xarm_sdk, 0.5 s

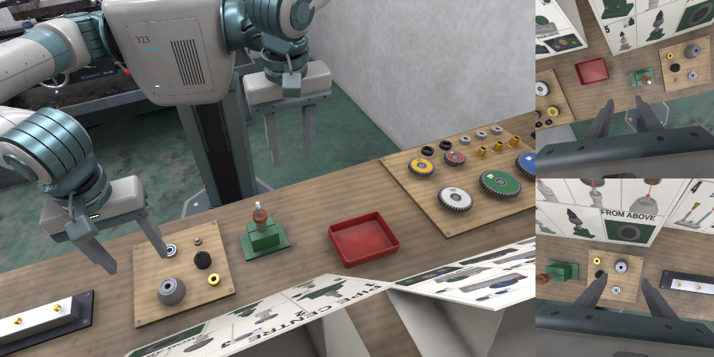R 651 26 170, 0 1 -100, 33 -94 -1, 78. L 484 306 246, 0 2 -100, 23 -97 -2, 50. Base. Camera 917 305 644, -68 -8 -73, -2 100 -8
right.set_servo_cartesian([650.9, 26.5, 170.5, -179.7, -0.4, 19.5])
right.set_gripper_position(518)
left.set_servo_cartesian([484.3, 306.0, 245.8, -178.9, 0.0, 13.2])
left.set_gripper_position(331)
base.move(0.0, 0.0, 0.0)

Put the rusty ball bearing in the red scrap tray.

right.set_servo_cartesian([651.5, 22.5, 197.3, -179.7, -0.2, 19.5])
left.set_servo_cartesian([521.9, 232.5, 179.8, -179.7, 0.1, 19.3])
base.move(0.1, 0.1, 0.0)
